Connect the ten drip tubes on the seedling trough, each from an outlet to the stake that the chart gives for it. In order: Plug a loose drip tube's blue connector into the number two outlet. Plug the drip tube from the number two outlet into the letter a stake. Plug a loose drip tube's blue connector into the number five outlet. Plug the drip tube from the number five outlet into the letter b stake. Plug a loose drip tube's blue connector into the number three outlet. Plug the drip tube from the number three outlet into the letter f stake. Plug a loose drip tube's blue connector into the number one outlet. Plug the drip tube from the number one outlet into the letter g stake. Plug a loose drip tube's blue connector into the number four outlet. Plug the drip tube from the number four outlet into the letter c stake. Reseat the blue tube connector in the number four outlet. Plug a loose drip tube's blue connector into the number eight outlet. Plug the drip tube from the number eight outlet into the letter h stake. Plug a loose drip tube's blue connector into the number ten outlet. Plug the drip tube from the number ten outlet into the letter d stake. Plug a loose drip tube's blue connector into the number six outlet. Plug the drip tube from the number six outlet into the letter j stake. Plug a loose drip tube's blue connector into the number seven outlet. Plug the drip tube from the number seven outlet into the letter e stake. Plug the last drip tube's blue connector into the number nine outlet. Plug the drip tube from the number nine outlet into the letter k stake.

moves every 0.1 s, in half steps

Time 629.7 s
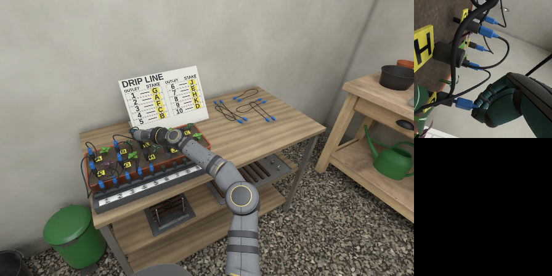C539 R430634426457539582410472466002t513531603i517546605m504546604e525626339

Rt501504499i500497499m500499499
Rt501509497i500494497m500498499
Rt502512496i499492497m500497499
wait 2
R500500500t501509497
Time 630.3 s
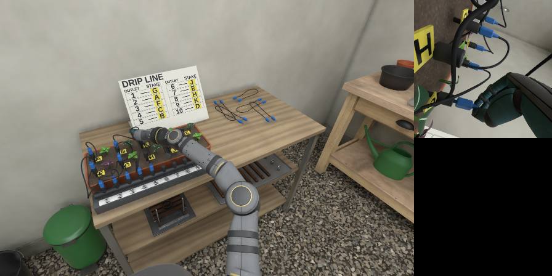C539 R430634426457539582410472466001t513532603i517546605m503545604e525626339

R500504500t501508498i500494498
R500506500t501506498i501495498
R500510500t501504499i501496499m500500501
R500512500t501503499i500497499
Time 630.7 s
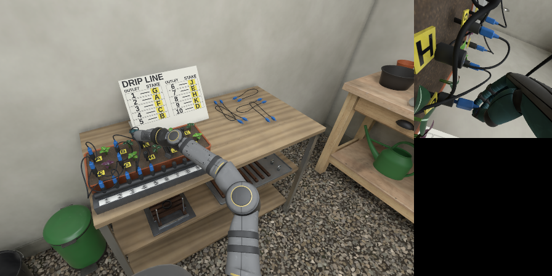C539 R430635426457538582410472466001t511532603i518546605m503546605e525626339

R500514500t501501500m500501500
R500514500i500498499
R500516500t502500500
R500516500
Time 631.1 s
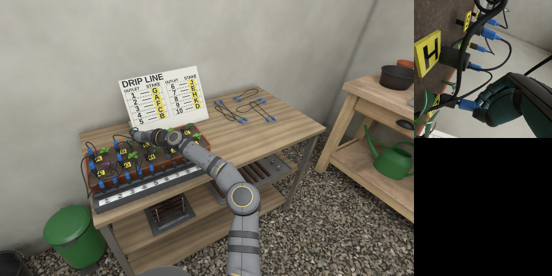C539 R430636426457538582410472466003t510531604i518548605m503547604e526627339

R501518502
R501518504t504502500i499495499m500499500
R501516502t505504500m500498500
R499516502i499494499
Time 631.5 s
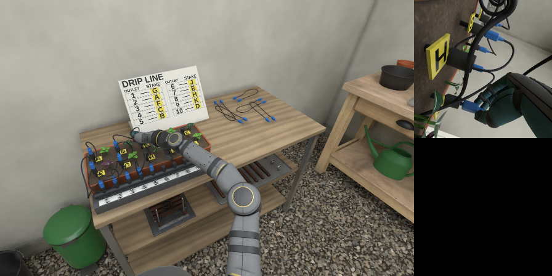C539 R430637426457538582410472466003t506531603i517548606m503547605e526628339

R499514502i500495499
Rt508502500
hold
Rt508501501i500496499
hold
